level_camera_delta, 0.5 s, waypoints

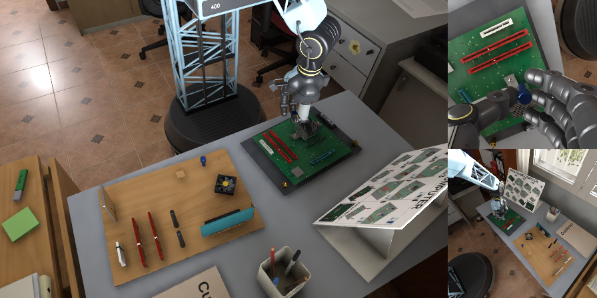R 214 684 663, -1 100 9, -10 -9 99, 13, tips 0 -16 175, 30 11 177, 0 20 179, -30 13 176. Camera 1552, -1 79 61, 100 1 0

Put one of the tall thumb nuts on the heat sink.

R576512525505478499487t500505499i500500500m500489496r500500500
